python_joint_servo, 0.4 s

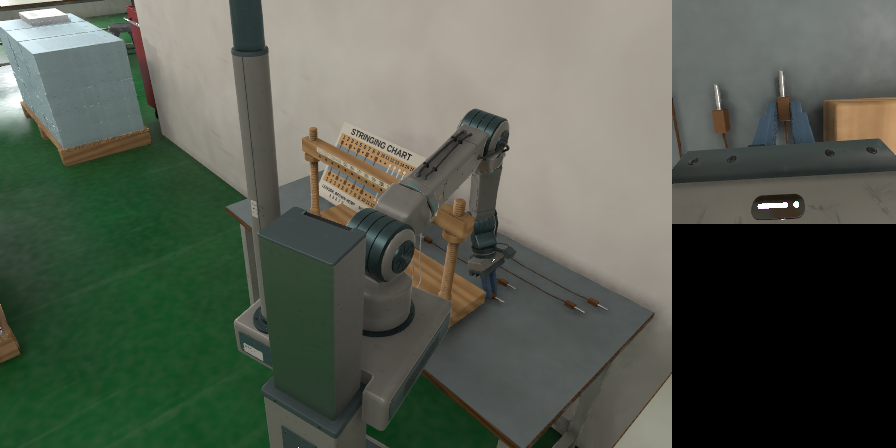R joints 9 69 5 92 -50 33 -37, 557 -123 18, -9 -33 -94, -97 26 0, 16. Torso joints 610. Base. Camera -604 -345 977, 70 46 -55, 55 -83 0
arm.servo_j([0.162, 1.198, 0.089, 1.605, -0.874, 0.574, -0.637])
arm.gripper.move(0.016)
torso.move(0.610)
base.move(0.000, 0.000, 0.000)

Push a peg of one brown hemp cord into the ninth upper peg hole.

arm.servo_j([0.163, 1.187, 0.091, 1.613, -0.871, 0.578, -0.641])
arm.gripper.move(0.000)
